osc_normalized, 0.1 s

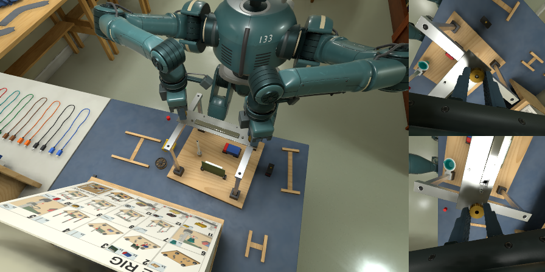R 421 -122 271, 0 1 -100, 91 41 0, 24. L 441 102 259, 0 1 -100, 91 42 1, 24. Base. Camera 775 105 805, -47 -22 -86, -32 94 -6

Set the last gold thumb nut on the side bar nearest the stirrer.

[0.000, 0.000, -0.011, 0.000, 0.000, 0.000, 1.00, 0.000, 0.000, 0.000, 0.000, 0.000, 0.000, 1.00, 0.000, 0.000, 0.000]
